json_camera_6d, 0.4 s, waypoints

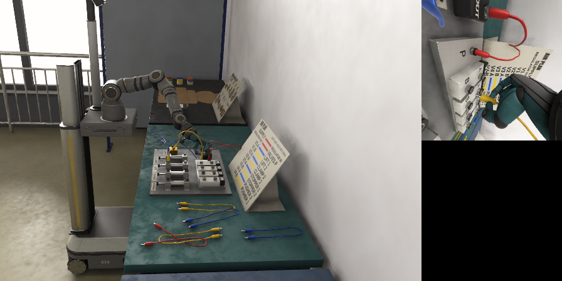R -40 74 1715, 6 84 -54, 99 1 13, 1, tips 14 28 90, 16 47 92, 5 38 53. Base. Camera 832, 6 -92 -39
{"arm": {"position": [-0.040, 0.074, 1.715], "rotation": [-0.114, 0.540, 0.834, 0.992, 0.012, 0.128], "gripper": 0.001, "thumb": [0.014, 0.028, 0.090], "index": [0.016, 0.047, 0.092], "middle": [0.005, 0.038, 0.053]}, "base": [0.000, 0.000, 0.000]}

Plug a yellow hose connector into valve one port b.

{"arm": {"position": [-0.040, 0.075, 1.715], "rotation": [-0.112, 0.542, 0.833, 0.992, 0.011, 0.127], "gripper": 0.001, "thumb": [0.015, 0.036, 0.086], "index": [0.018, 0.038, 0.087], "middle": [0.005, 0.038, 0.052]}, "base": [0.000, 0.000, 0.000]}
